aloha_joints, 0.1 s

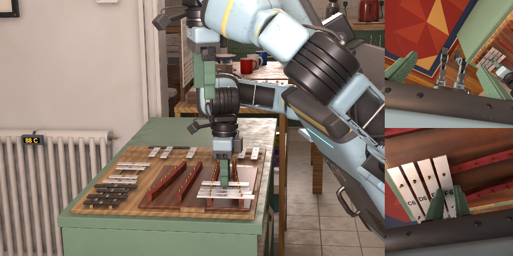R joints 127 46 -84 134 98 -95 106, 368 -167 60, 0 -1 -100, -31 -95 1, 19. L joints 164 25 -89 76 -55 115 -121, 471 146 366, 0 0 -100, 0 -100 0, 110. Torso joints 326. Base. Camera 679 1368 600, -14 -96 -25, -99 16 -3
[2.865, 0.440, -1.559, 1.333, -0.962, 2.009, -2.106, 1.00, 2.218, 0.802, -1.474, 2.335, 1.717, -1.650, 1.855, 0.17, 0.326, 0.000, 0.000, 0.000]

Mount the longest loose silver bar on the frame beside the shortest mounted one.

[2.865, 0.440, -1.559, 1.333, -0.962, 2.009, -2.106, 1.00, 2.214, 0.803, -1.477, 2.336, 1.711, -1.648, 1.855, 0.00, 0.326, 0.000, 0.000, 0.000]
